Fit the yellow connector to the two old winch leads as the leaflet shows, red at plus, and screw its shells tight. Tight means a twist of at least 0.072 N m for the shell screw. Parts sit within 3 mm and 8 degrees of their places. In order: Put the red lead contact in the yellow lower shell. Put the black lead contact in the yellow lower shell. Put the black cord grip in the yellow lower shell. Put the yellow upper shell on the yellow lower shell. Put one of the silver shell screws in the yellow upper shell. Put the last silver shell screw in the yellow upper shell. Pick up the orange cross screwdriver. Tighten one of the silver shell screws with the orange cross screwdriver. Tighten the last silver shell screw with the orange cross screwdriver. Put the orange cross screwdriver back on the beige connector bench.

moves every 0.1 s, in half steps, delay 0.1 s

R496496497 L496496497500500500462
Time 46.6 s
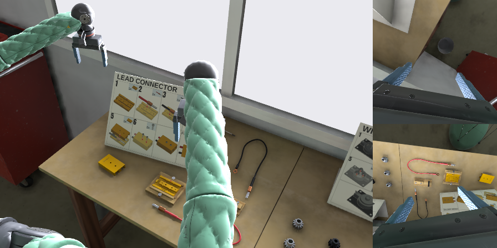C540 R509672433501600500402501521110e505643309 L402695576500600499402500520110e295679523

L495500494500498500500
L491504487500494500500e497496499
L484510477500488500500e481488498
L475516468500482500500e464482496
L465524453500474500500e447470493
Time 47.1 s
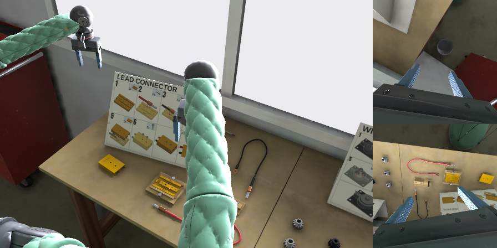C540 R509672433501600500402501521110e505643309 L400697573500600499401500515072e291678523

L458530438499466498500e433456487
L451538424499458498500e423472489
L443552412500450500500e419502494
L438562404500446500500e418518497
L435566403497446499500e419522494
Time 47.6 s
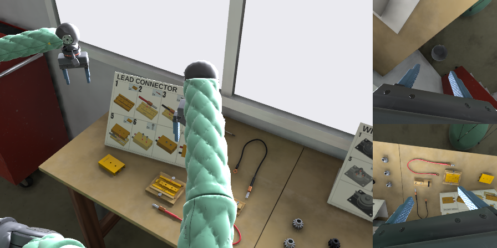C540 R509672433501600500402501521110e505643309 L388708555500600500402500479072e271670521

L436562404497444499500
R499498498 L436556404497444499500
L439550410500448500500
L444544421500454500500
L453538434498462501500e459508489
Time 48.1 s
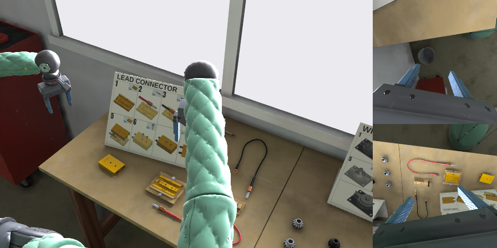C540 R509672433501600500402501521110e505644309 L372723531501600500423501436072e249674517

L464528446497470499500e471504492
L477518458497478499500
L484512472500486500500
L490508485500494500500
L495500494500498500500
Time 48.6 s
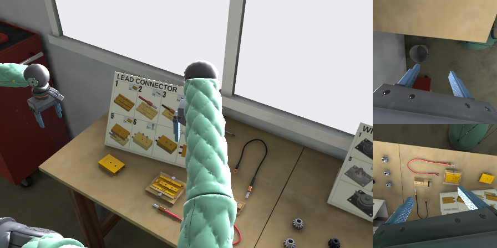C540 R509672433501600500402501521110e505643309 L366730520501600500438501421072e240675515

hold
hold
R496496497
hold
hold
L496496497
hold
L496496497
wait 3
B498495500
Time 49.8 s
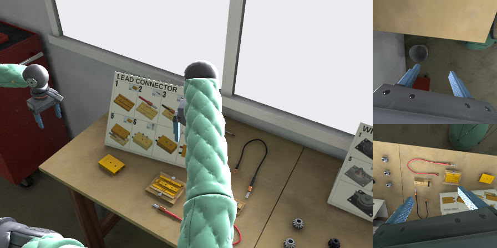C540 R509672433501600500402501521110e505643309 L365730520501600499438500421072e240675515

B495487500
B492479500
B489471500
B486463500
B484456500
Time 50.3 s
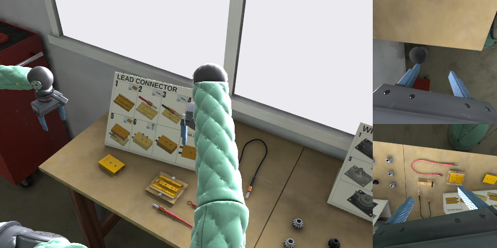C540 R514672429501600500402501521110e512644304 L371730516501600499438500421072e247674510

B482451499
B480447499
B479443500
B479442500
B478443499
